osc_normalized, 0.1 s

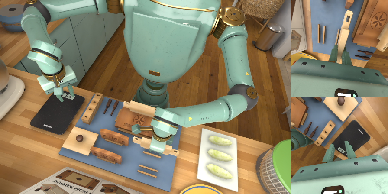R 452 -290 188, 0 0 -100, 81 -59 0, 34. L 505 103 114, -1 0 -100, -100 0 1, 14. Base. Camera 755 74 758, -58 -9 -81, -28 96 9

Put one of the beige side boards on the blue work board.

[0.000, 0.000, 0.000, 0.000, 0.000, 0.000, 0.39, 0.099, 0.000, -0.008, 0.000, 0.000, 0.000, 1.00, 0.000, 0.000, 0.000]
